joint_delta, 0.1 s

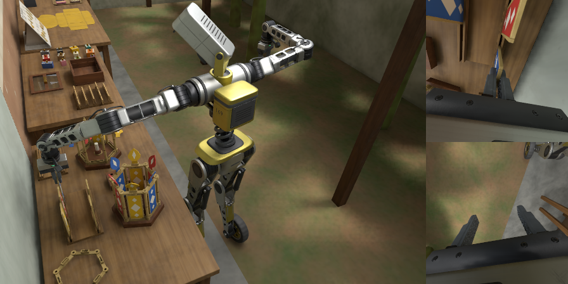R joints 50 109 -46 101 103 -93 -16, 283 -542 363, 0 0 -100, -24 97 0, 77. L joints 47 92 -82 52 114 -62 -59, 228 728 156, 1 3 -100, 22 97 3, 5. Torso joints 474. Base. Camera -952 873 1233, 59 -51 -63, -62 -78 5

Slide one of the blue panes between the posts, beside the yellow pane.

L500499500499501498499495 B500500500
